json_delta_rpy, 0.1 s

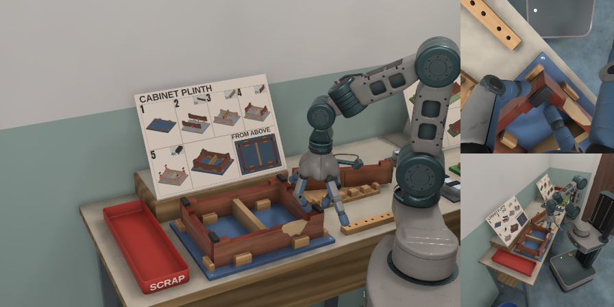R 334 -161 91, 0 0 -100, 72 69 0, 34, tips 0 -26 158, 124 0 138, 0 26 158, -124 0 138. Base. Camera 140 1167 885, 28 -85 -44, -95 -31 -1

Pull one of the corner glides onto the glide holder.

{"arm": {"position": {"x": -0.1, "y": -0.2, "z": -0.7}}}
